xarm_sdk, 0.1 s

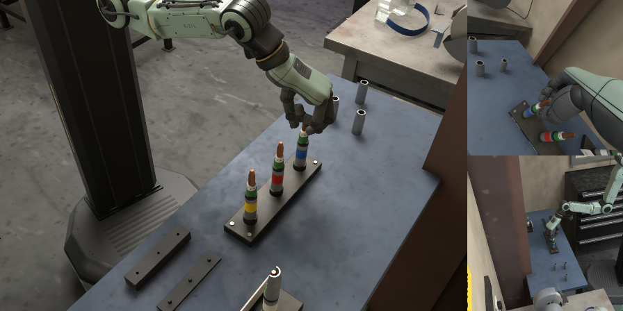R 585 196 153, 0 0 -100, 80 60 0, 15, tips 20 39 149, 31 73 150, 9 73 150, -13 48 79. Base. Camera 1077 -351 767, -57 43 -70, 60 80 0
arm.set_servo_cartesian([585.2, 196.0, 153.2, -179.9, 0.2, 126.8])
arm.set_gripper_position(110)
arm.move_thumb(19.6, 39.0, 148.8)
arm.move_index(30.5, 72.9, 150.2)
arm.move_middle(8.6, 73.1, 150.1)
arm.move_ring(-13.3, 48.1, 79.5)
base.move(0.0, 0.0, 0.0)

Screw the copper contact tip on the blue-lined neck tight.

arm.set_servo_cartesian([586.9, 194.9, 153.1, -179.9, 0.2, 142.3])
arm.set_gripper_position(111)
arm.move_thumb(19.5, 39.8, 148.6)
arm.move_index(30.5, 72.7, 150.2)
arm.move_middle(8.6, 73.0, 150.1)
arm.move_ring(-13.3, 48.6, 79.1)
